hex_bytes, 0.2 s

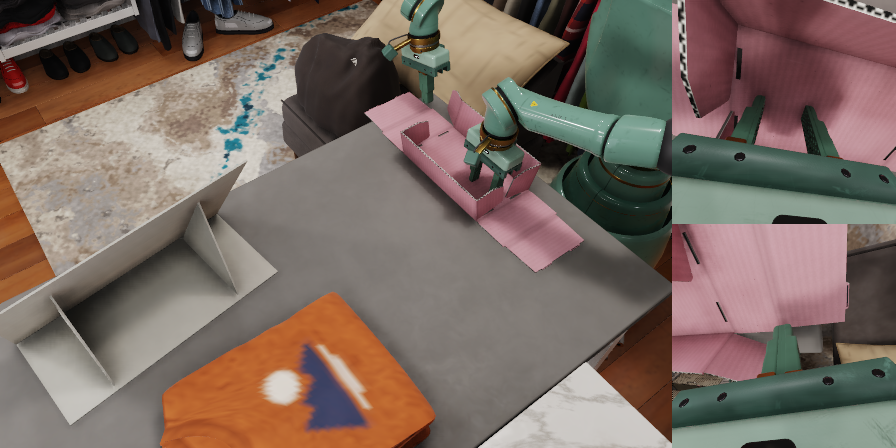R 206 893 1089, 14 97 -22, -56 26 79, 0. L 300 910 834, -1 100 0, -56 0 83, 45. Base. Camera 925, 0 78 62, 100 0 0

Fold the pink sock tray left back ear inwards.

6307AC816800800800FFF800800800800800800968800800800
